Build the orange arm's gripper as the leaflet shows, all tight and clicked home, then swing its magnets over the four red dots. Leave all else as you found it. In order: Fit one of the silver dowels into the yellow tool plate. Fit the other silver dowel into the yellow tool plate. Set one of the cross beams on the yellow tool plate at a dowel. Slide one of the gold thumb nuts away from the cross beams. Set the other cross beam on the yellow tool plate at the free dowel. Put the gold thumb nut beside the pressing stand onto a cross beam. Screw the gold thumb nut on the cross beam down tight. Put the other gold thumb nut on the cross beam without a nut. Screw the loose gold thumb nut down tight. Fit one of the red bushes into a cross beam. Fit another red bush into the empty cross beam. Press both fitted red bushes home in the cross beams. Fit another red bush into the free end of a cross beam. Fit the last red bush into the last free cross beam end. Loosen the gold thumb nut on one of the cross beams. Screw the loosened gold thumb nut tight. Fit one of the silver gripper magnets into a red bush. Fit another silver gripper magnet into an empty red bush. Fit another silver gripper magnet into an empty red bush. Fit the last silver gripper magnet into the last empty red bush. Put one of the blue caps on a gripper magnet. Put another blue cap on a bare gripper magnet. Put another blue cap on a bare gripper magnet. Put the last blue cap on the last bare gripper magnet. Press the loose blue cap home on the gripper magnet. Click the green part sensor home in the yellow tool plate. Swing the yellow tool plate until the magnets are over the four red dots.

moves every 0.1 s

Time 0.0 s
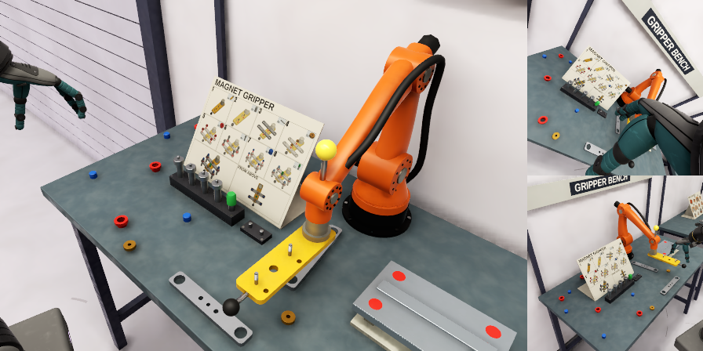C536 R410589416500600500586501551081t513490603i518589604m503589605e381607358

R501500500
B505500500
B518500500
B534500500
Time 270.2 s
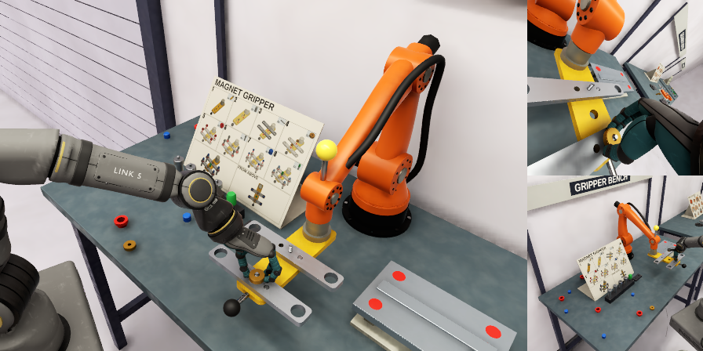C536 R503652385501600500597499474024t506520604i517554605m504559606e407576365

Rt501498500i499502500m500501500
Rt501497500i499502500m500502500
R499500498500501501500t503492500i499507499m500507499
Rt504489500i500514499m500512499
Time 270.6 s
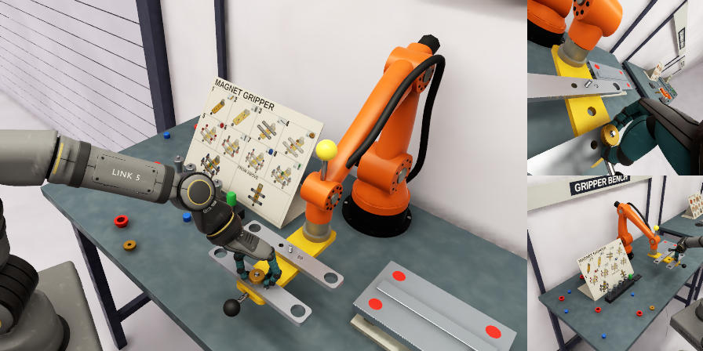C536 R502653383500600500596500473034t508516604i516560605m504563605e407576364

Rt505491501i501515499m500509500
Ri502508500m500504500
Ri502501500
Rt501500500
hold
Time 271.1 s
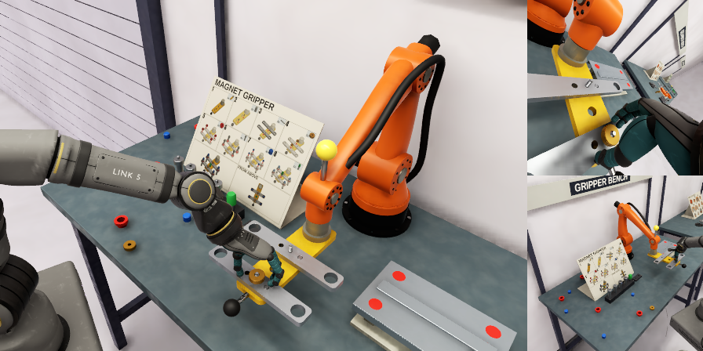C536 R502653384500600500596500473048t512509605i518570605m504570605e407576364

Rt501501500
Rt501500500
hold
R500498500
R499494500
R499488500
R500482500
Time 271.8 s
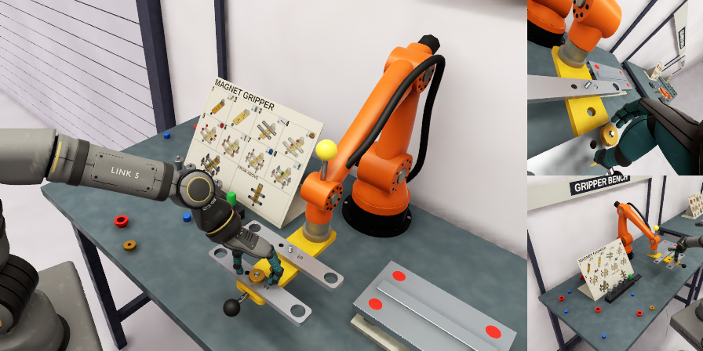C536 R502651384500600500596500473048t513509605i518570605m504570605e406576364

R500479500
R500480500
R501483500
R501488499
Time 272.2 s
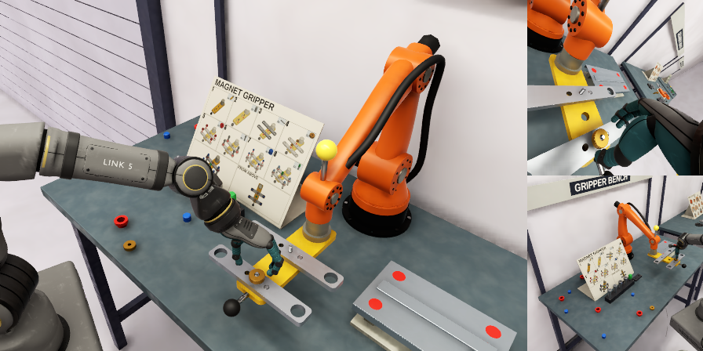C536 R502645384500600500596500473048t513509605i518570605m504570605e404575364

R501492499
R501496499
hold
hold
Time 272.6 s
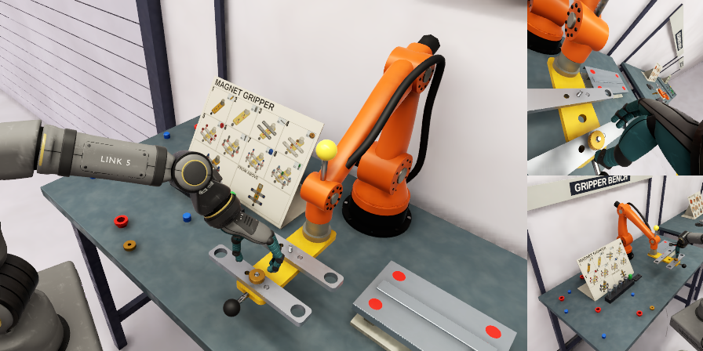C536 R502643383500600500596500473048t513509605i518570605m504570605e404575364

hold
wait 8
R494500504500498500500
R487500509500496500500e490499495
R477500516500492500500
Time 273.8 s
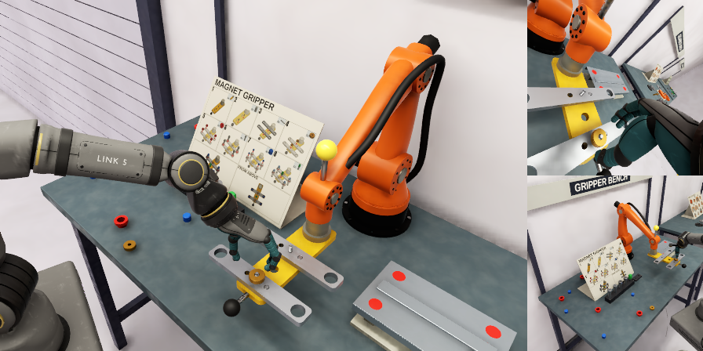C536 R500643384500600500597500474048t513509605i518570605m504570605e402575364

R469501523500489500500
R460502529500486501500
R456502531500485501500
R453502534500483501500
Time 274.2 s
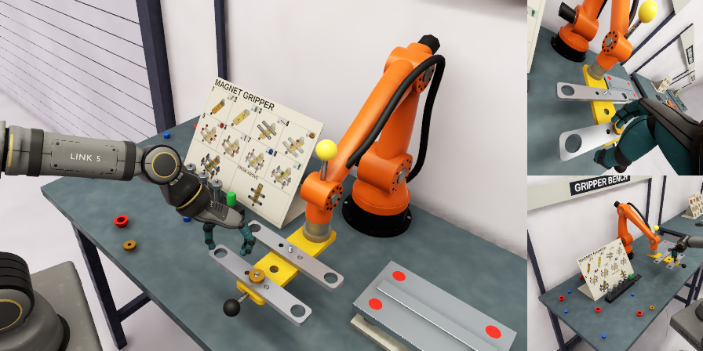C536 R488643392500600500599500488048t513509605i518570605m504570605e394575360

R452502535500483500500
R453505536500485500500
R454508536500487501500
R456513535500490501500
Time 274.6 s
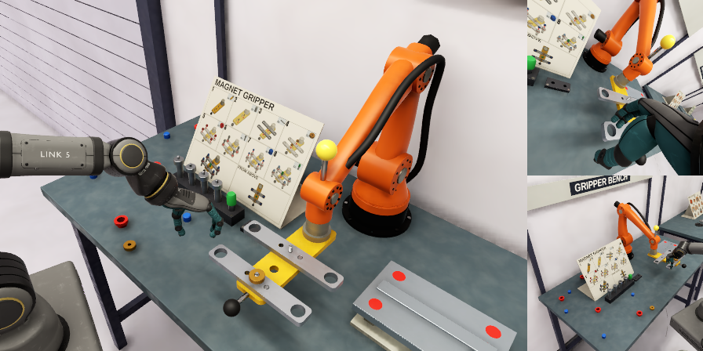C536 R470645406500600499600500508048t513509605i518570605m504570605e386576354

R457517533500492501500
R458521531500494501500
R458523530501495501500
R459525531501495501500
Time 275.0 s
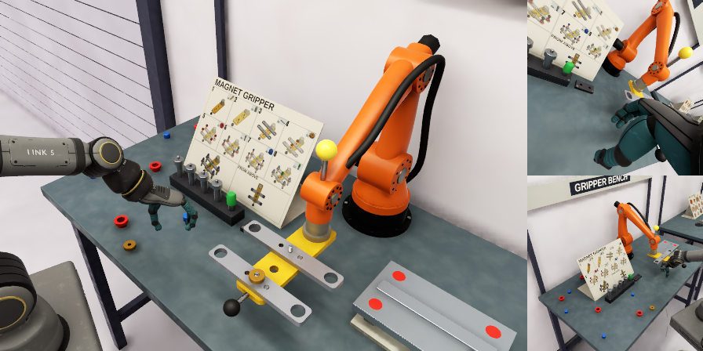C536 R456652416500600499599500515048t513509605i518570605m504570605e383577353

R459525531501495500500
R458525532500495500500
R457524531500495501500
R457524531500495501500
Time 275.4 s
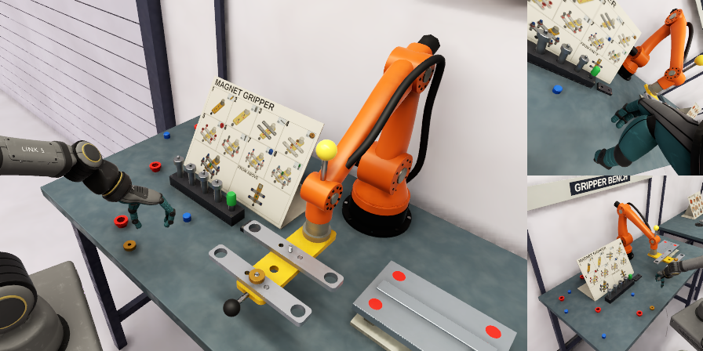C536 R441660426500600499598500520048t513509605i518570605m504570605e384576356

R458525531500495501500
R459527529500495501500
R461531526500496501500
R467537520501497501500
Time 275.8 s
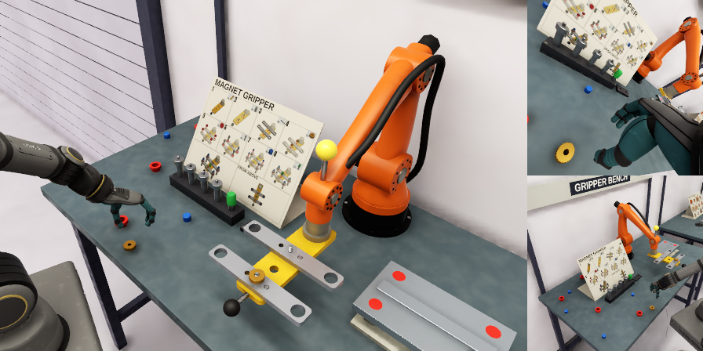C536 R427670436500600499597500525048t513509605i518570605m504570605e390575363

R475543514
R484543508
R491538504
R496530501
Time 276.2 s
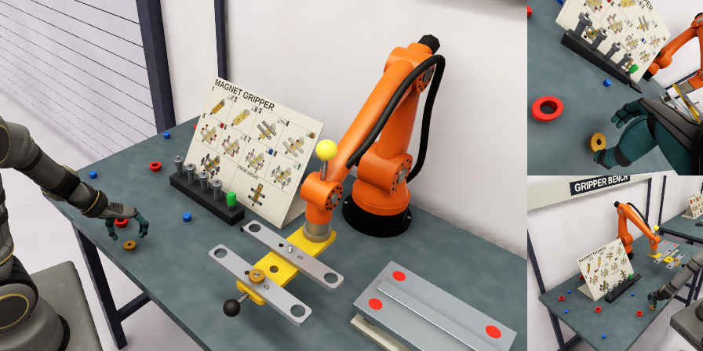C536 R421683439500600499597501526048t513509605i518570605m504570605e402577376

R499521500
R501513499
hold
hold
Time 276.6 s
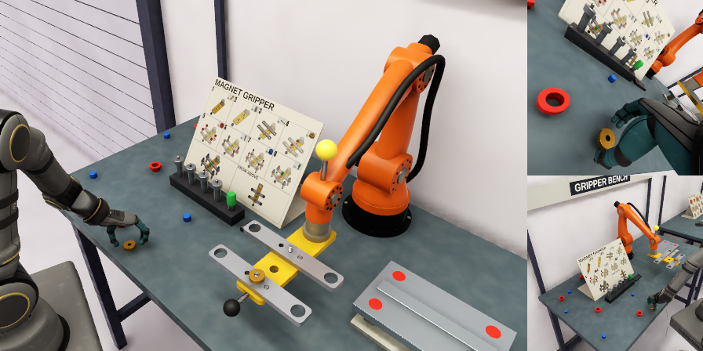C536 R421688439499600500597501526048t513509605i518570605m504570605e406579381

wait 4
R502499499
hold
hold
hold
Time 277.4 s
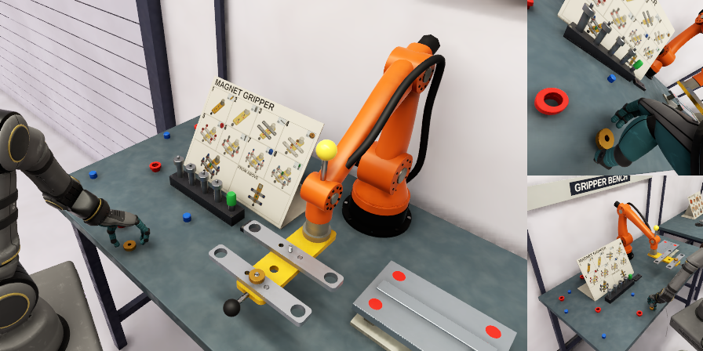C536 R422688438499600500597501526048t513509605i518570605m504570605e406578381

hold
R501501500
R501502500
R501504499
R500505499
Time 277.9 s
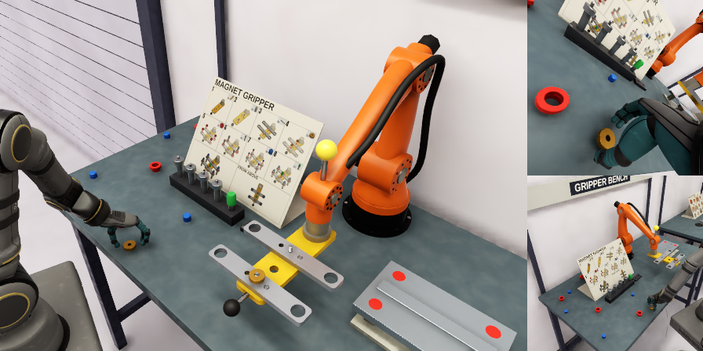C536 R422689438499600500597501526048t513509605i518570605m504570605e407579382

R500506498
R500505499
R500504499
R500503499
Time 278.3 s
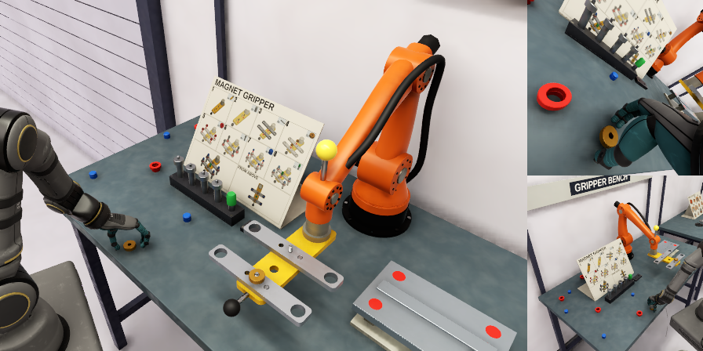C536 R421690438499600500597501526048t513509605i518570605m504570605e408579383

hold
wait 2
Rt500503500i500497501m500497500
Rt500505500i500495501m500495500
Ri500495500m500495500
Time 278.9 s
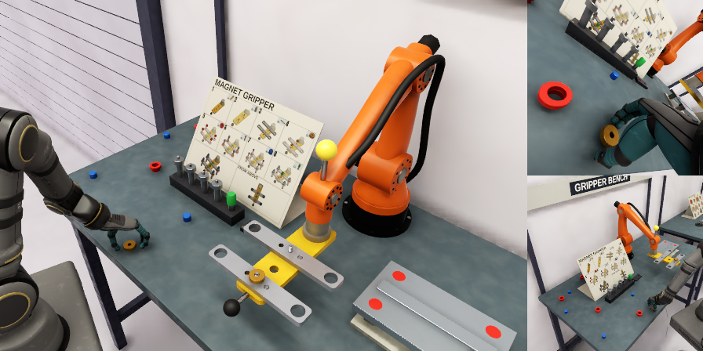C536 R421691438499600500597501526046t513510605i518569605m504568605e408580384

Rt500504500i500495500m500495500
Rt500504500i500494500m500495500
Rt500504500i500495500m500495500
Rt500504500i500494500m500495500
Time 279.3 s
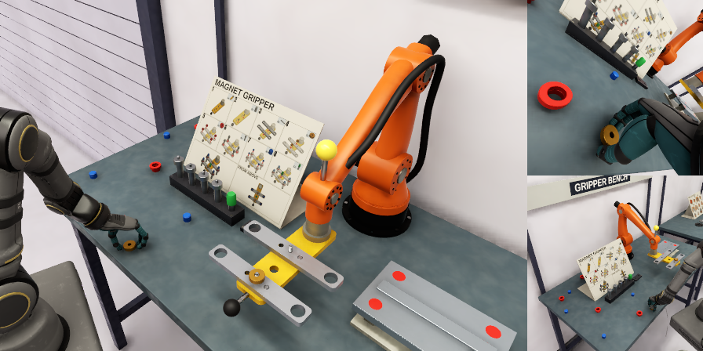C536 R421691438499600500597501526033t513515605i518561606m504561605e408580384

Rt500504500i500494500m500495500
Rt500504500i500494500m500495500
Rt500505500i500494500m500495500
Rt499500500i500499500m500495500
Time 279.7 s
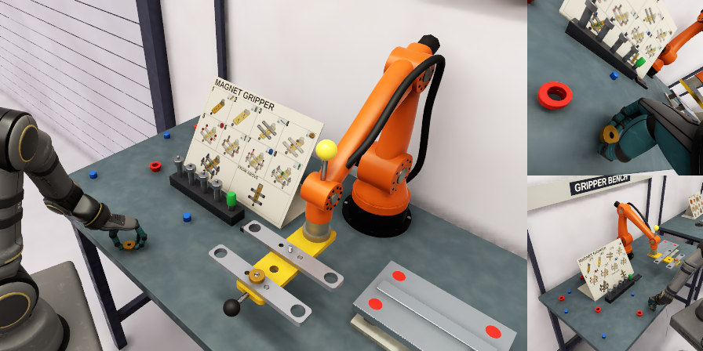C536 R421691438499600500597501526025t513518605i518556606m504556605e408580384

Rt500501500i500498500m500499500
Rt500507498i500495498m500499499
Rt501513497i500492497m500498498
hold
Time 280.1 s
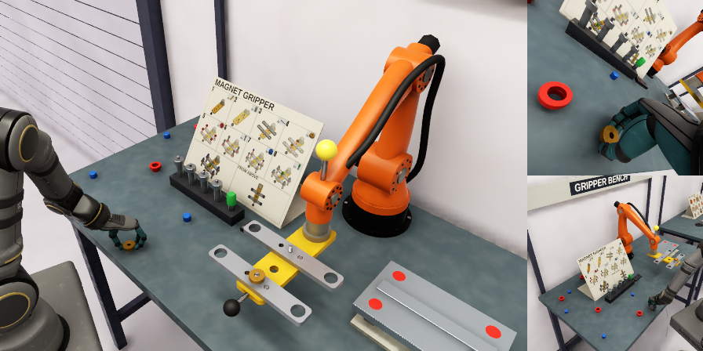C536 R421691438499600500597501526023t513520604i518555605m504555605e408580384

Ri499492498m500497499
hold
hold
hold
Rt501512498i500491498
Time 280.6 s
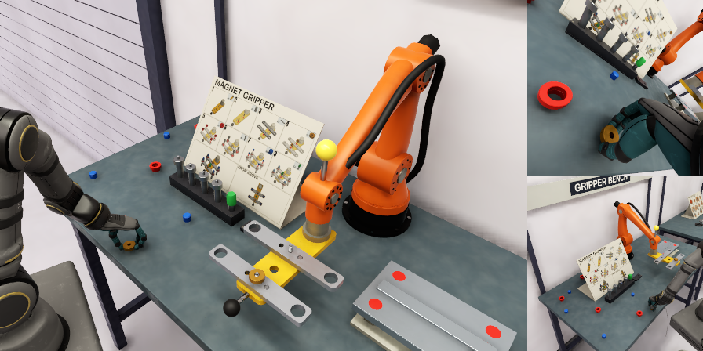C536 R421691438499600500597501526023t513520604i518555606m504555605e408580384

Rm500497499
Rt501512497
hold
Rt501513497i499490497
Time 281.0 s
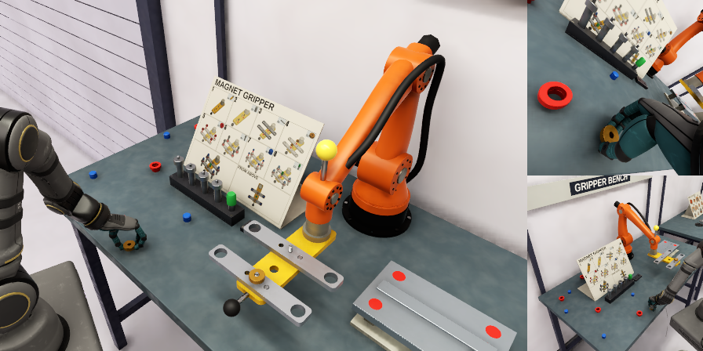C536 R421691438499600500597501526022t513520605i518555606m503555605e408580384

Rm500496499
Rt502513497
hold
Rt502514497
